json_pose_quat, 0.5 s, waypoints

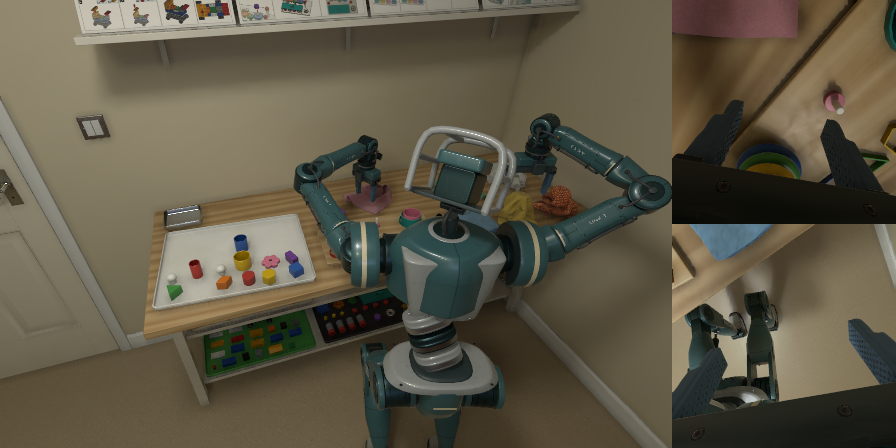R 285 -304 289, 0 0 -100, 0 -100 0, 110. L 532 173 126, 0 0 -100, -77 -64 0, 71. Base. Camera -743 277 909, 81 1 -59, 0 -100 -1
{"right": {"position": [0.285, -0.304, 0.289], "rotation": [0.000, -1.000, 0.001, 0.000], "gripper": 0.110}, "left": {"position": [0.532, 0.173, 0.126], "rotation": [0.001, 0.904, -0.427, 0.001], "gripper": 0.071}, "base": [0.000, 0.000, 0.000]}

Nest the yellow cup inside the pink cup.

{"right": {"position": [0.285, -0.303, 0.289]}, "left": {"position": [0.522, 0.336, 0.135], "rotation": [0.000, 0.905, -0.426, 0.001]}}
